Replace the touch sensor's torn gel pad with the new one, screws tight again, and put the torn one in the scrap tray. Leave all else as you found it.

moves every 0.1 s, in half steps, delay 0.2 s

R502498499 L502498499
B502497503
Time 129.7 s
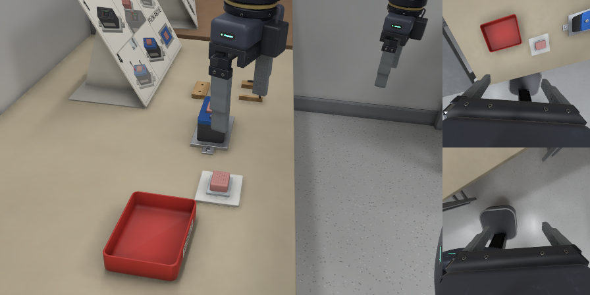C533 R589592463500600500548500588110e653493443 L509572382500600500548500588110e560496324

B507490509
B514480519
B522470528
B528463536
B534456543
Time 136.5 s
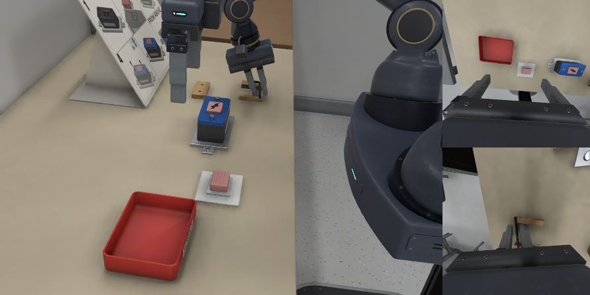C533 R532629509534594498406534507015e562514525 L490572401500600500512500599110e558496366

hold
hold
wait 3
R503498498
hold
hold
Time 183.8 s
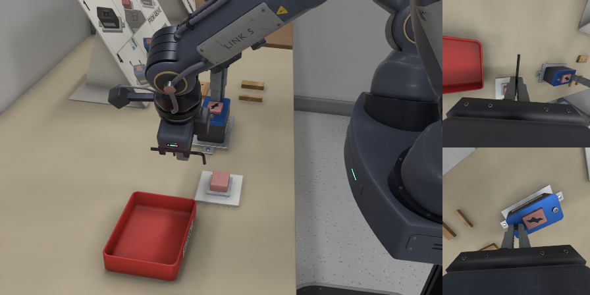C533 R504616475500600500451500413009e555513515 L489612412504591542511458590004e541508362

R502500499500394500506
R502500499500432500500
hold
hold
hold
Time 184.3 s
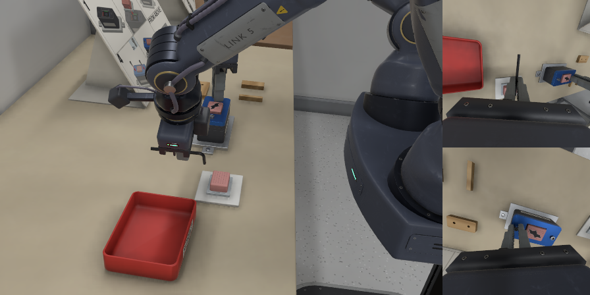C533 R504616475500600500525500403009e554517520 L489612412504591542511458590004e541508362

hold
R503498501500506500500
R503498501500544500500
R502498499500584500500e502490487
R502498499501604502500
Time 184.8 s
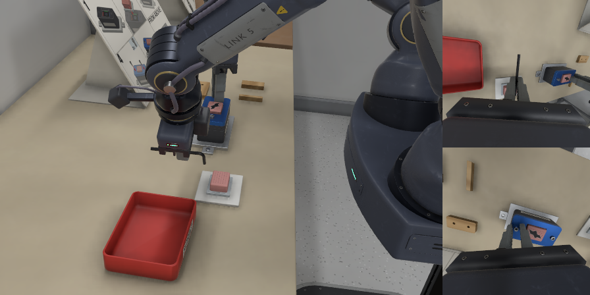C533 R504616475500600500520500402015e554517520 L489612412504591542511458590004e541508362

R503500501501606502500
R503498501500606500500
R502500499500608500500
R500500500500606500500
R502498499500606500500
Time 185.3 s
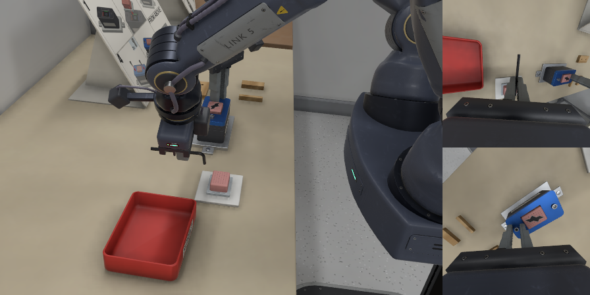C533 R504616475500600500432500427015e555513514 L489612412504591542511458590004e541508362

R501498502500608500500
R502498499500608500500
R502498499500608500500
R503498501500608500500
R503498501500610500500
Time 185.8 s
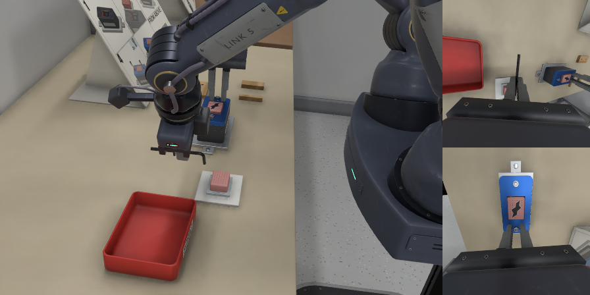C533 R504616475500600500401500515015e556509507 L489612412504591542511458590004e541508362

R503498501500608500500
R502498499500608500500
R502498499500606500500
R502498499500606500500
R502498499500608500500
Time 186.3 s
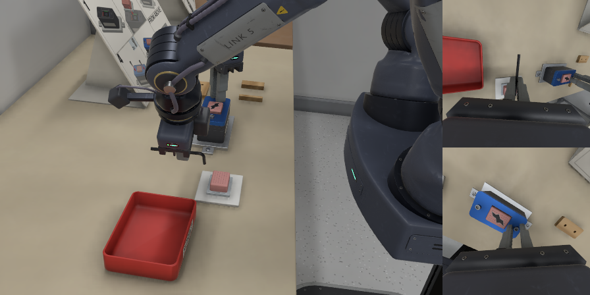C533 R504616475500600499459501591015e557505499 L489612412504591542511458590004e541508362

R503500501500608500500
R503500501500608500500
R502498499500608500500
R502498499500608500500
R503500501500608500500
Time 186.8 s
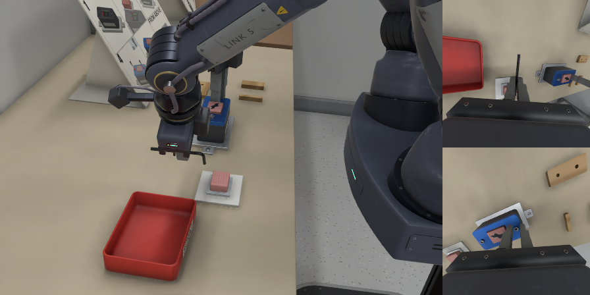C533 R504616475500600500553500585015e558502491 L489612412504591542511458590004e541508362

R503500501500608500500
R503498501500608500500
R501498502500608500500
R503498501500606500500
R502498499500608500500e498502462
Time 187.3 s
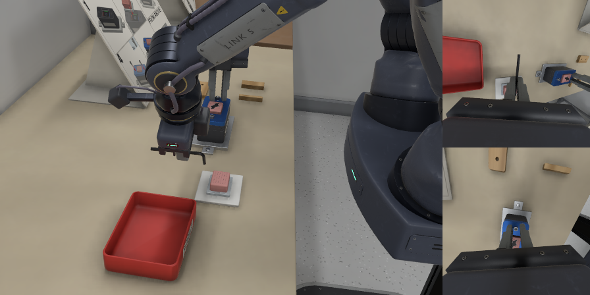C533 R504616475500600500600500502015e559501480 L489612412504591542511458590004e541508362

R502500499500606500500
R500500500500606500500
R503500501500604500500
R503498501500602500500
R503498501500564500500
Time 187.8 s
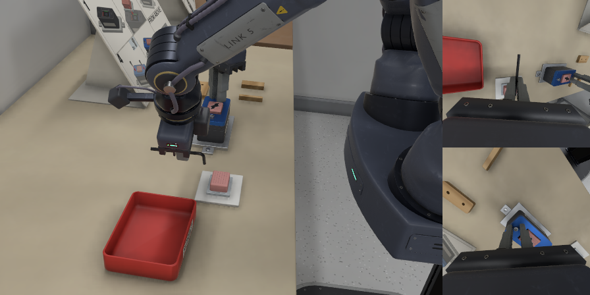C533 R504616475500600500557500418015e559502469 L489612412504591542511458590004e541508362

R501498502501522502500 L503498501
R503500501
R503500501500500500500
hold
R501498502
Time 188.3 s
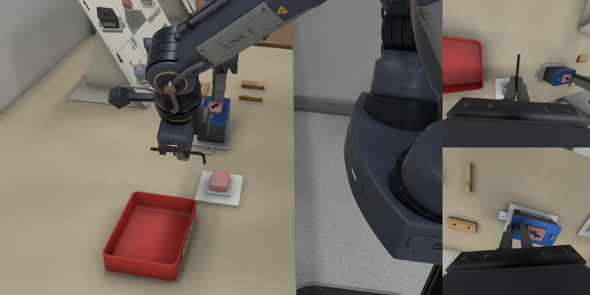C533 R504616475500600500522500402015e560503462 L489612412504591542511458590004e541508362

R501498502502498499495
hold
R503498501500500500495
R503498501500500500496
R503498501500500500497
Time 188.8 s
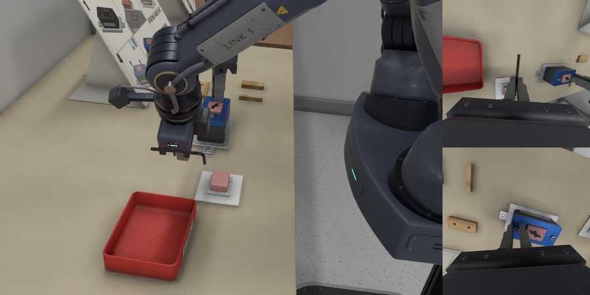C533 R504616475500600501522501403010e559503462 L489612412504591542511458590004e541508362

hold
hold
hold
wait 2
R500498500500492500500
R500498500500456500497
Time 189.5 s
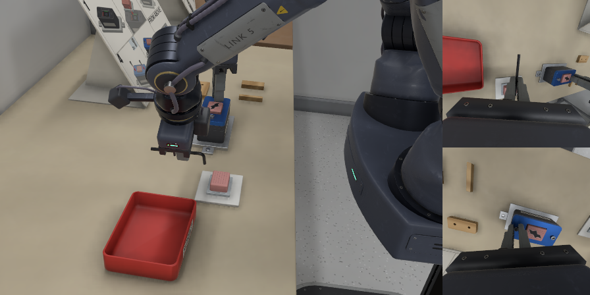C533 R504616475500600501522501402009e559503462 L489612412504591542511458590004e541508362

R500498500498418501500
R500498500498396501500
R500498500500392500500
R502498499500392500500
R502498499498392501500
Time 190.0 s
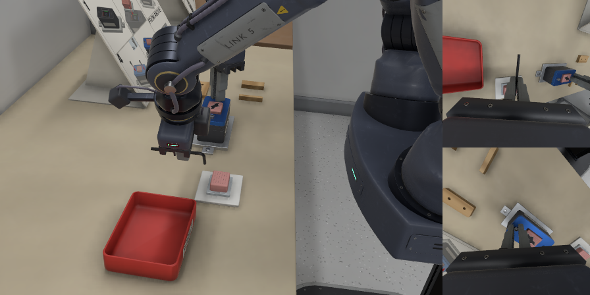C533 R504616475500600501566500425009e559502469 L489612412504591542511458590004e541508362

R502498499498394501500
R502500499498392501500
R502500499500394500500
R502500499500392500500
R502500499499394498500
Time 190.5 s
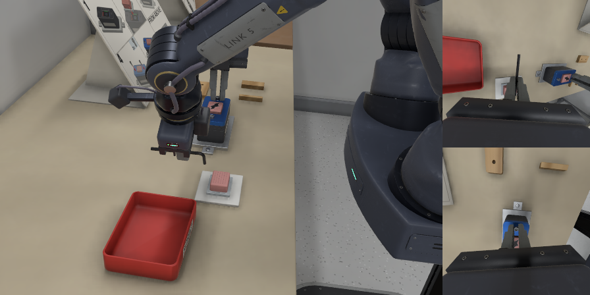C533 R504616475499600501599500514009e559501480 L489612412504591542511458590004e541508362

R502500499499394498500
R502500499500392500500
R502500499498394501500
R502500499497392499500
R502500499500394500500
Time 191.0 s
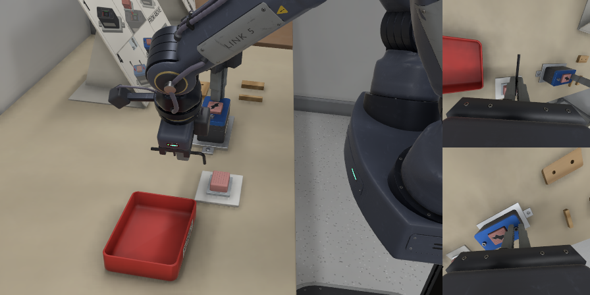C533 R504616475500600500543500590009e558502490 L489612412504591542511458590004e541508362

R502500499500392500500
R502500499500394500500
R502500499500392500500
R501500502500392500500
R503500501500392500500
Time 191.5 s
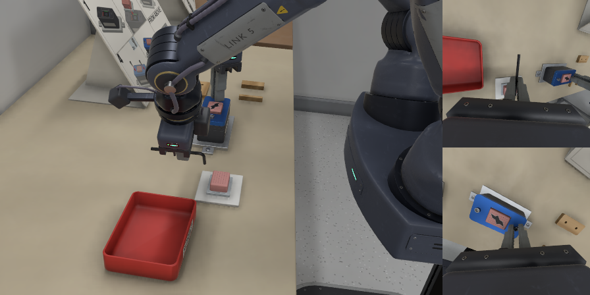C533 R504616475500600500448500585009e557505499 L489612412504591542511458590004e541508362

R503500501500394500500
R503502501500392500500
R501502502500392500500
R501502502500392500500
R501502502500392500500
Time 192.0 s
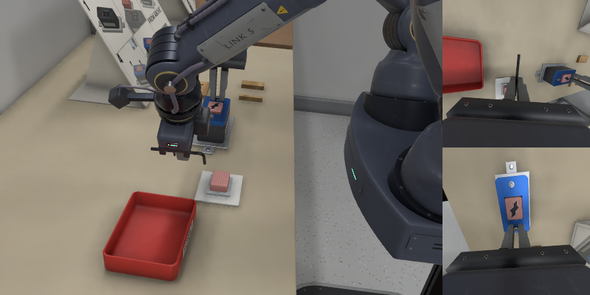C533 R504616475500600500400500504009e556508507 L489612412504591542511458590004e541508362

R501502502500394500500
R501502502500394500500e493526532
R501502502500392500500
R501502502500394500500
R501502502500392500500
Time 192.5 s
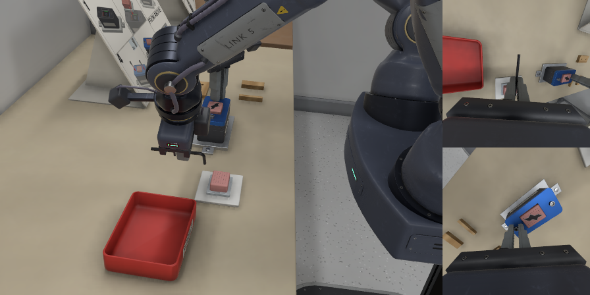C533 R504616475500600500442501418009e555513515 L489612412504591542511458590004e541508362

R501500502500402500500
R501498502500436500500
R501496502500476500500
hold
hold
